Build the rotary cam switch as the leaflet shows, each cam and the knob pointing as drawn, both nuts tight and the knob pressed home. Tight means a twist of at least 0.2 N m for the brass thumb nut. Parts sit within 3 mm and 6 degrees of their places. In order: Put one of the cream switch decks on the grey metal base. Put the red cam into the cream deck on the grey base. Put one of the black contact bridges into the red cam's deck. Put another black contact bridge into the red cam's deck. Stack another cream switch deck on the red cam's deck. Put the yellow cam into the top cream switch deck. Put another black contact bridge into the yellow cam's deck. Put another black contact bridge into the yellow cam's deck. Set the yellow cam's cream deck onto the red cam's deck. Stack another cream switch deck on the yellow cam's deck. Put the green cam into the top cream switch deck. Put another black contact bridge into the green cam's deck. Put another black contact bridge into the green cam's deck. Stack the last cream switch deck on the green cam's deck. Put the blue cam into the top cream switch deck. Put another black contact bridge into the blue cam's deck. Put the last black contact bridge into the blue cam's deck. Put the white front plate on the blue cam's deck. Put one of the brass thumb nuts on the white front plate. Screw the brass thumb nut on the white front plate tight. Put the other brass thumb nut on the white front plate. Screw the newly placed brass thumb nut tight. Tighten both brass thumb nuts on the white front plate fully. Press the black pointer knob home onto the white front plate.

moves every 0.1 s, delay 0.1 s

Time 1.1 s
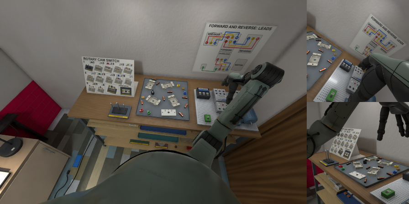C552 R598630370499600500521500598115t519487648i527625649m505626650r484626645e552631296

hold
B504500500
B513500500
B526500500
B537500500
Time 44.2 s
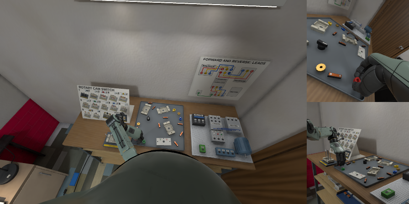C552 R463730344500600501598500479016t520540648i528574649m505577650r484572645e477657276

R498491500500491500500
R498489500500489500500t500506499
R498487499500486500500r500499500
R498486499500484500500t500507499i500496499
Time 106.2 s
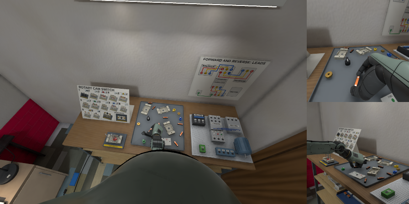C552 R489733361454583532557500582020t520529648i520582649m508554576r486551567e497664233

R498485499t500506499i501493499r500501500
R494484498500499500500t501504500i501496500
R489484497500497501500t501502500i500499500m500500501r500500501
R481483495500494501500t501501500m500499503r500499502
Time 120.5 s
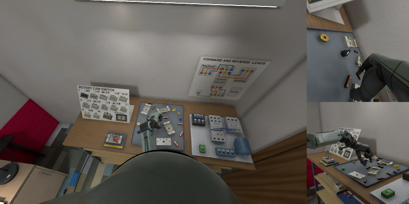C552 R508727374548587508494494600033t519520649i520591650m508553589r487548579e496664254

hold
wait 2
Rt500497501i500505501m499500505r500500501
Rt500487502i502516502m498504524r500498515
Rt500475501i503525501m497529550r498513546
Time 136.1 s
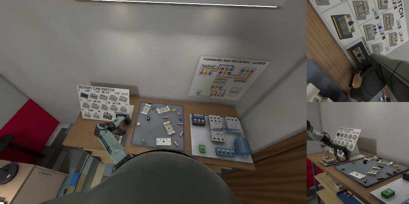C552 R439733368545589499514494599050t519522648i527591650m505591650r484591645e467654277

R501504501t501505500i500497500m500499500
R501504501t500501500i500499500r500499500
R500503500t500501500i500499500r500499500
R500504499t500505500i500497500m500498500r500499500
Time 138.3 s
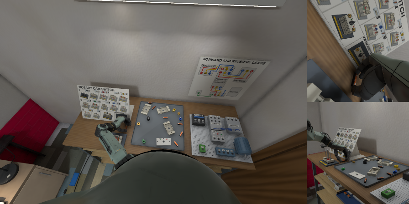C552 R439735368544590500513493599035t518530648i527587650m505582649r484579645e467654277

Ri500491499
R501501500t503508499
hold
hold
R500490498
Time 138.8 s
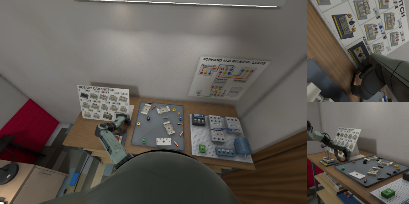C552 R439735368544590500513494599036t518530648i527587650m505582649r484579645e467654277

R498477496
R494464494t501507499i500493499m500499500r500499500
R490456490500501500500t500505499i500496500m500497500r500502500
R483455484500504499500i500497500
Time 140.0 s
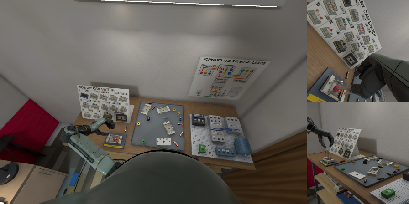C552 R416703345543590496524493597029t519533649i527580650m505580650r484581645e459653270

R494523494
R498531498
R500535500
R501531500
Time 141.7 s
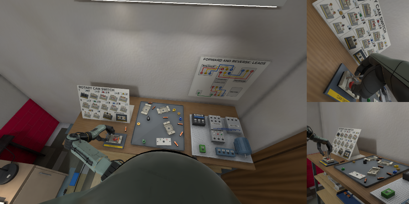C552 R413718342543590496524493597029t519532649i528580650m505580650r484581645e456652269

R501469503
R502474504
R502481504
R501488503
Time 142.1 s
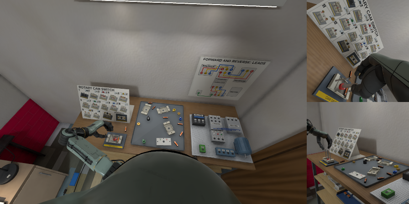C552 R414704344543590496524493597029t519532649i528580650m505580650r484581645e457653269

R501494502
hold
hold
hold
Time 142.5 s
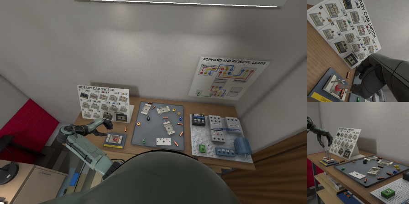C552 R414701344543590495524493597029t519532649i528580650m505580650r484581645e457652270

Rt500498500i499502500m500500499
Rt500489502i498513503m500491493r500494497
Rt501478503i496527503m501475472r501476482
Rt500465501i494538499m502473453r502469461
Rt500466497i494528496m502484452r503475443
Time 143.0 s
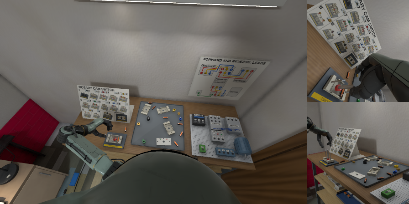C552 R414701344543590495524493597045t519517651i525600653m506561632r484565634e457652270

Rt500477496i497516496m501499472r502489458
Rt500489497i498507497m501499489
Rm500500495r500500493
Rr500502495
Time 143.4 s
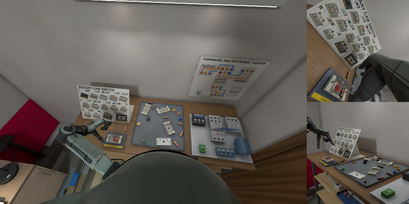C552 R414701344543590495524493597079t519488648i520620650m508552592r487547584e457652270

hold
hold
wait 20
R501499501499498500500t500508501i500499500
R502499502499495501500t500511501i500495500
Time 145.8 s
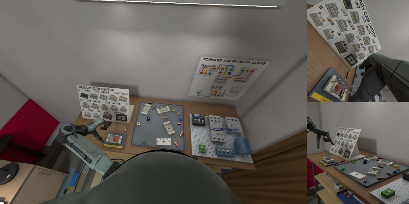C552 R414701344543590495524493597080t519487647i520620650m508553590r487549580e457652270

R504500504498492502500t500513501i500493500
R506500505498490502500t500511500i500495498
R507499507497487503500t500511500
R507499508496484503500t500510499i499496499
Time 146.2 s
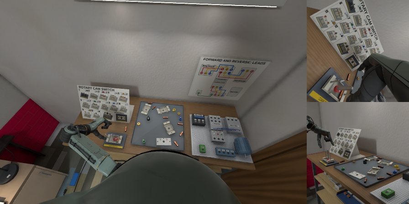C552 R416701346542591498513496599061t519501649i520610651m508553590r487549580e461655268

R508499510497483503500t500510494i499494500
R508499510497483504500t501511486i500491497
R509499509497483504500t502510483i501490490
R508498510497483504500i502490485
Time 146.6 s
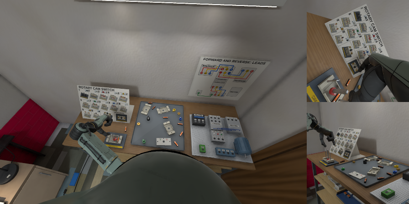C552 R419700351536593503484503599040t520518639i519600648m508553590r487549580e472659265

R508499510496483504500t501506492i502491484
R509499510496483504500t501508497i502491490
R509499511496482504500t501510498i502491495
R509499510496482504500t500509499i501490499
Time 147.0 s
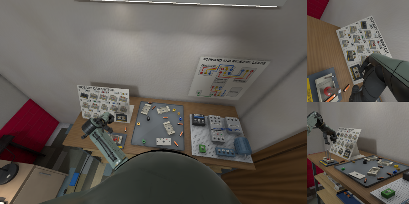C552 R421700355531595506462506592027t522525629i522589631m508553590r487549580e477660265

R509501510497483504500t500505500i500495500
R509503510497483504500t500501500i500495500
R510508509496483504500t500499500i500496500
R511512508496483504500t501500500
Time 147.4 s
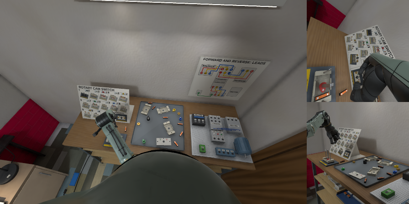C552 R425701360523597508438508578015t522533629i523581630m508553590r487549580e482661265

R511514508496483504500t500502500i500498500
R511514507496483504500t500500499
R511514507496483504500t500503499i501496499m500500498r500500498
R511514508496483504500t500502500i500499500m501500500r499500500
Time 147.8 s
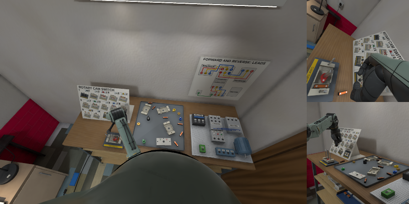C552 R429707363516598507419509558012t522534628i523577630m508552590r487549580e485661268

R510515508496483504500t500502500i500498499m500500499r500500499
R510515507496482504500t500501501i500502501m500500501r500500501
R510516507496483504500
R510516508497484503500
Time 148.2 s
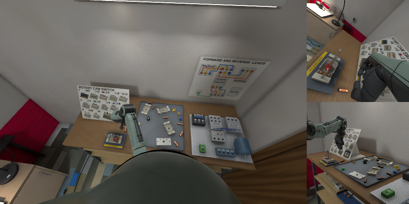C552 R433713366508600505406506533009t523536628i524576630m508552589r487549579e487659276

R508517506497487503500
R505517504498490503500
R504519504498492502500
R503520503498493501500
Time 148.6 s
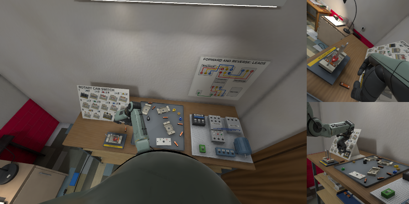C552 R436721369502600501401502513010t522536629i524577631m508552589r487549580e487655285

R503520503499493501500
R502520502499494501500
R501516502499496501500
R501511501500497500500
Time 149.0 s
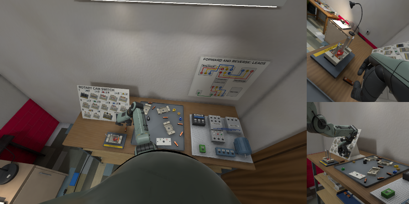C552 R437730370501600499400501502010t522536629i524577631m508552589r487549580e486651292

R501505500
hold
R500500500
hold
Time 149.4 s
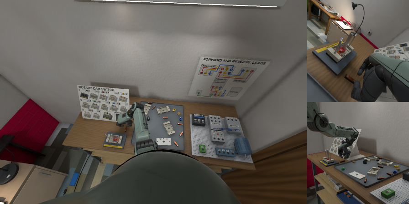C552 R437733370501600499400501499010t522536629i524577631m508552589r487549580e486650295

hold
R500503500
R501506500
R501507500
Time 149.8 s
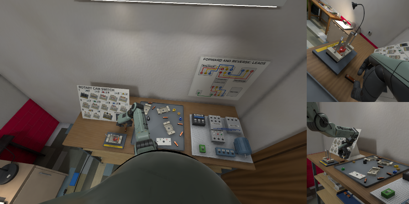C552 R437735370501600499400501500010t522536629i524577631m508552589r487549580e486650295

R501508500
R500509500
R500508500
R500506500
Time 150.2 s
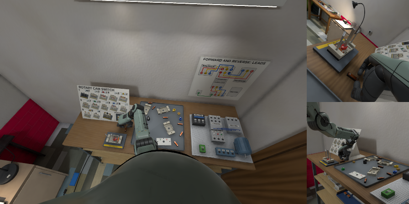C552 R437738370501600499400501500010t522536629i524577631m508552589r487549580e486649297

R500505500
R500503499
R500502499
hold
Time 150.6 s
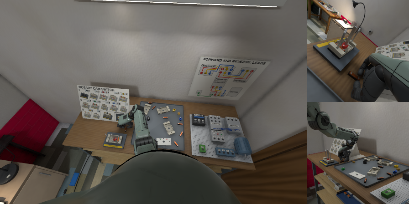C552 R437740370501600499400501500010t522536629i524577631m508552589r487549580e486648298

hold
hold
R501501500
R501502500t500501500i500498500
R500502500t500505500i500495500
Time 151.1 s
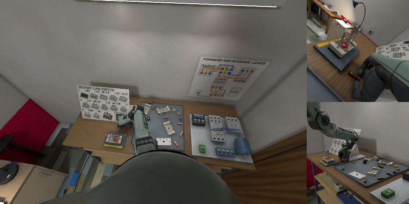C552 R437740370501600499400501500010t522536629i524577631m508552589r487549580e486648298

Ri500495500
Ri500495500
Ri501495500
hold
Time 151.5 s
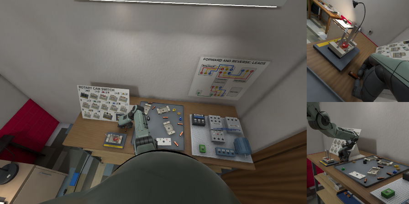C552 R437741370501600499400501500002t523541629i524571630m508552589r487549580e485648298

Rt500502500i501496501
Rt500499499i499500500
Rt500502498i500498499m500500498r500500498
Rm500500496r500500496
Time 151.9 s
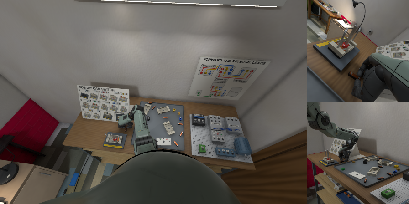C552 R437741370501600499400501500001t522540629i525569630m508552589r487549580e485648298

Rt500504499i500497499
Rm500500496r500500496
Rm500500496r500500497
Rm500500496r500500497
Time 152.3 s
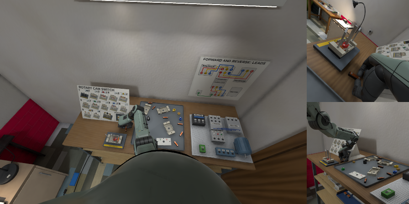C552 R437741370501600499400501500000t522542628i525568630m508553585r487549575e485648298

Ri501497499m500500496r500501497
Rm500500496r500501497
hold
Rt501503499m500501498r500501498
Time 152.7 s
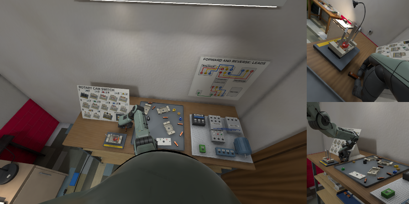C552 R437741370501600499400501500000t522542628i525568630m508553579r487550571e485648298

hold
R500500500
R500498500
R500496500
R500493500
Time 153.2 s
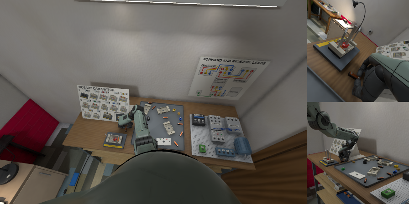C552 R437740370501600499400501500000t523542628i525568630m508554578r487551570e486648298

R500491500
R500490500
R500491500
R500491500
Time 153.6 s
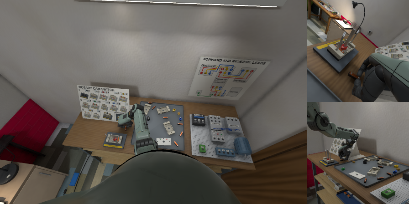C552 R437737370501600499400501500000t523542628i525568630m508554578r487551570e486649296

R500491500
R500491500
R500492499
R500495500
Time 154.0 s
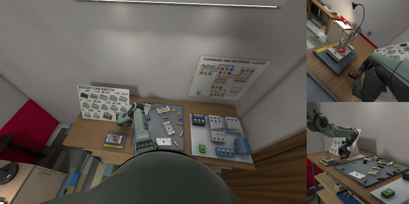C552 R437733370501600499400501500000t523542628i525568630m508554578r487551570e486650294

hold
hold
hold
R497499498500501501500
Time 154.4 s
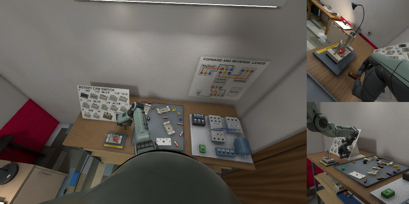C552 R437732370501600499400501500000t523542628i525568630m508554578r487551570e486651294

R492499496500502501500
R486499494500503502500
R481498493500505502500
R478498491500507502500
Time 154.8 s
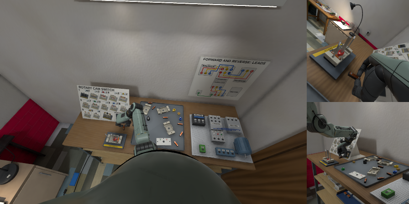C552 R433731368498600499400498503000t523542628i525568630m508554578r487551570e485652291

R475497489500507503500
R474497489500507503500
R474497489500507503500
R478498489500506503500
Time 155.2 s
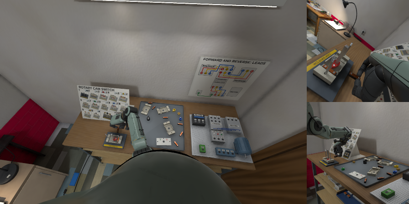C552 R422730364495600499401495514000t523542628i525568630m508554578r487551570e483655284

R483499489500504503500
R488500488500502502500
R492501486
R495501487
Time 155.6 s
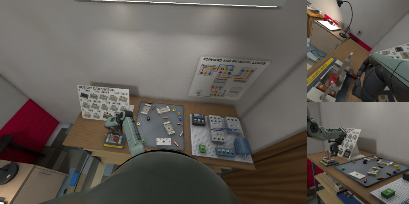C552 R414729359492600499402492520000t523542628i525568630m508554578r487551570e483657279

R497501490
R498501495
hold
hold
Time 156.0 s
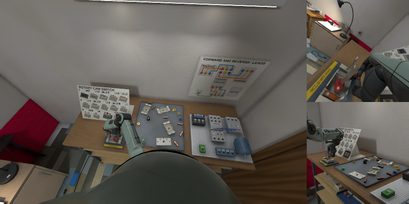C552 R413730355492600499402492520000t523542628i525568630m508554578r487551570e483658277

hold
R500501499500499498500
R500502498501499496500
R499503498501499497500
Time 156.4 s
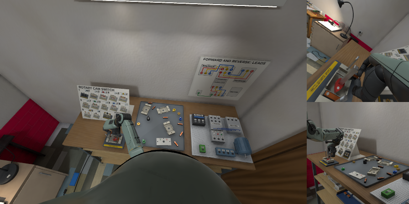C552 R413730355493600499402493519000t523542628i525568630m508554578r487551570e483658277

R499504498
R500504498
R500504498i500496498
R500503498
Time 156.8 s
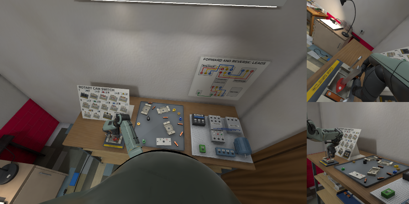C552 R413732354496600500402496518000t523542628i525568630m508554578r487551570e483658276

R500502499
hold
hold
R500501499
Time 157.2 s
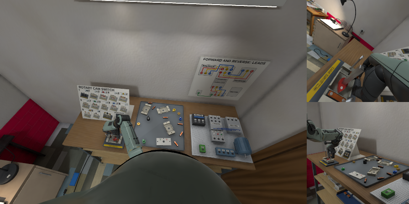C552 R413733354496600500402496518000t523542628i525568630m508554578r487551570e482658276

R500501498
R500501497
hold
hold
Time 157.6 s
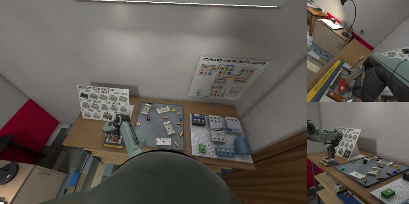C552 R413733353496600500402496518000t523542628i525568630m508554578r487551570e483658276

hold
Rt500501500i500498499
Rt500500501i500499500
R500501500t500499500i500501500
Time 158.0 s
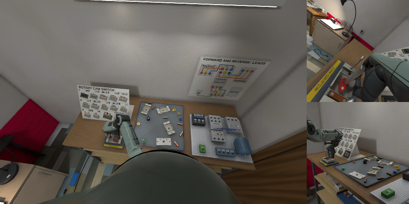C552 R413733353496600500402496518000t522541628i525568630m508554578r487551570e483658275

hold
Rt501499500i500502500
Rt501498500
Rt500495500i499505500
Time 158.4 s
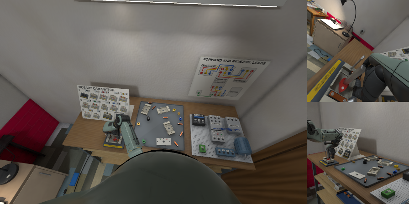C552 R413733353496600500402496518002t522540629i525569630m508554578r487551570e483658276

Rt500495500i499504500
Rt500495500
Ri500500499
Rt501494500i500504500m500499505r500499504
